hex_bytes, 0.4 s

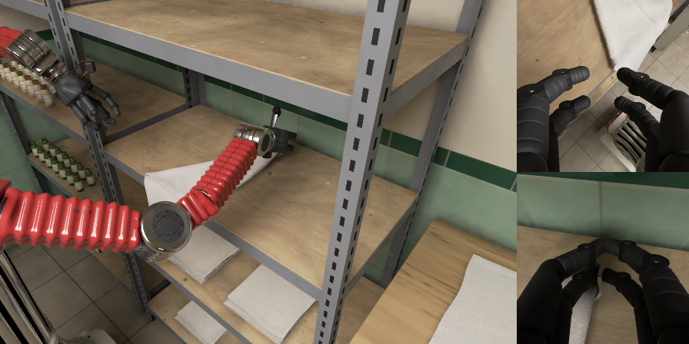R 83 563 966, 41 46 79, 89 -1 -46, 0, tips 18 -2 147, 18 7 148, -18 4 146, -18 -9 149. L -401 456 887, 60 80 4, 5 1 -100, 27, tips 18 22 146, 18 -22 147, -18 -22 147, -18 22 147. Camera 1580, 0 58 82, 100 0 0

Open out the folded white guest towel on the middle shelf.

7E8B4B83856A818964FFF8008008008008008008008008008008008009CD904A4D86A8D8775C7F800800800800800800800800800800800800
